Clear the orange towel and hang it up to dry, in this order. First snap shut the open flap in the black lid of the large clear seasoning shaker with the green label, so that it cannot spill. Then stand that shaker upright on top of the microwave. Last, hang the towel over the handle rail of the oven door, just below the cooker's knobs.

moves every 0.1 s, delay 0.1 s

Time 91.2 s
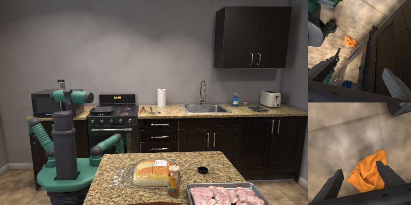C511 R411844805500600500400500495077e405700786 L237730797565572525464500593110e232642725

R501515500e499517500 L501515499e502520500
R500511500e499513500 L500511499e502516500
R500508500e500510500 L500508500e500511501
R500505500 L500505500e499507501
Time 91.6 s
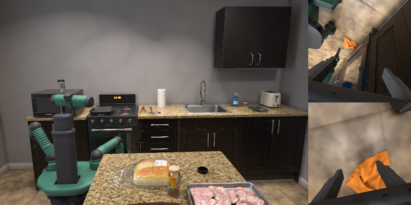C511 R411851805500600500400500495077e405707786 L237737797565572525464500593110e233650725

hold
hold
hold
hold
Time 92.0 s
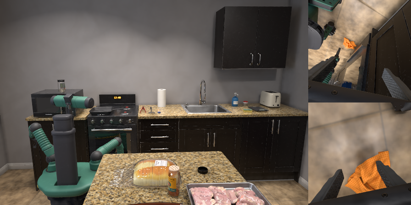C511 R411852805500600500400500495077e405709786 L237738797565572525464500593110e233651725

R496503501500504500497
R491507502500508500493
R486511504500512500500
R483513505500515500495
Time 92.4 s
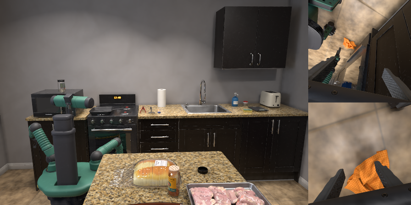C511 R408855806500600500400500503070e403710787 L237739797565572525464500593110e233651725

R482515505500517500500
R481516506501518500496
R480516506501518500500
R479516506500518500495
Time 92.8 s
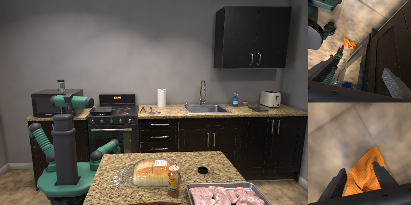C511 R400862808500600500404500528061e396717790 L237739797565572525464500593110e233651725

R480516507500518500500
R481517506500517500496
R484517505501516500500
R487518504501513500500
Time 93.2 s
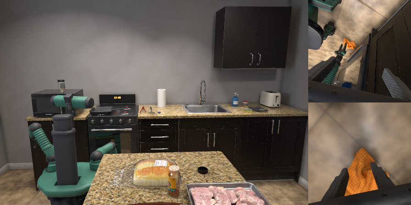C511 R392870811500600499415500552052e388725792 L237739797565572525464500593110e233651725

R491522502500507500500
R495525501500502500500
R498521500
R500516500501500500500
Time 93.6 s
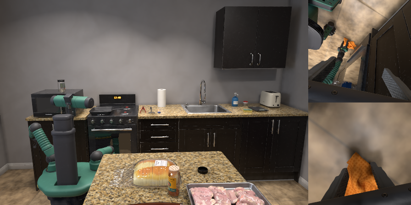C511 R389880812500600499420500560052e383735792 L237739797565572525464500593110e233651725

R500513501
R500511500
R500506499
hold
